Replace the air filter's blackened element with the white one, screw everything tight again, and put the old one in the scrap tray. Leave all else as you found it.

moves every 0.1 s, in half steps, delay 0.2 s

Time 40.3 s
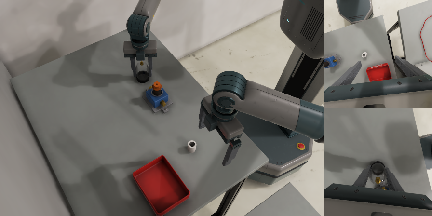C556 R474755468500600500600500501054e510675545 L534710359500600500543500410128e616658342

hold
R503484502500526500500
R503458502500570500500e499474494 Le492504504
R503424502500614500500
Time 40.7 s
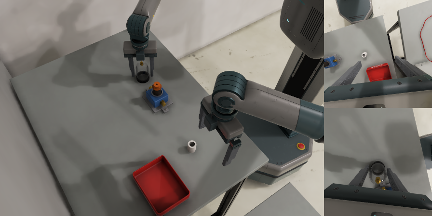C556 R474755468500600500600500501068e510675544 L534710359500600500543500410128e616658342

R503396502500638500500
R506382499500648500497
R507378495500650500507
R513392477500648500504
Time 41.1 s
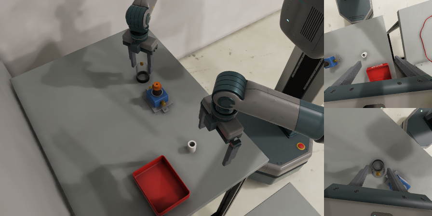C556 R474743468500600500583500444068e510669545 L534710359500600500543500410128e616659342

R525412451501644498500
R537438427501640498490e510448426
R546462409500636500496e511454412
R552480401502632501500e516456405
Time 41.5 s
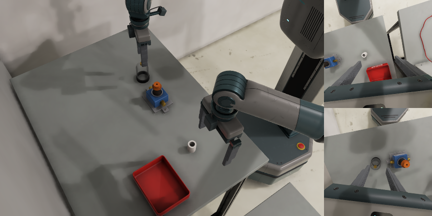C556 R476726463500600499515499401054e511659543 L534710359500600500543500410128e616659342

R552496401500632500496e517466404
R548508406500634500493
R539518421500630500500
R530524439500618500500
